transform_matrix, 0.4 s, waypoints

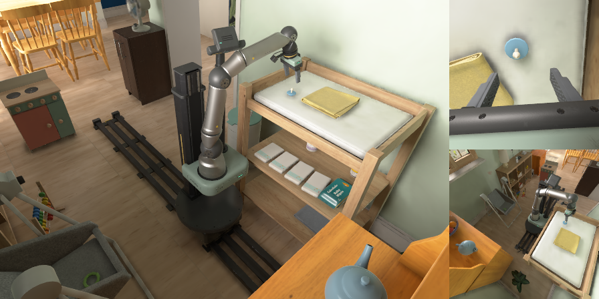R 158 428 1000, 6 27 -96, -97 22 0, 76. Base. Camera 971 -728 1689, -57 50 -65, 65 76 1
matrix: -0.216 -0.974 0.061 0.158 -0.935 0.225 0.274 0.428 -0.281 0.002 -0.960 1.000; gripper: 0.076
base: 0.000 0.000 0.000

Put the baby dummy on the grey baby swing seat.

matrix: -0.188 -0.981 0.045 0.171 -0.959 0.193 0.207 0.426 -0.212 -0.004 -0.977 0.926
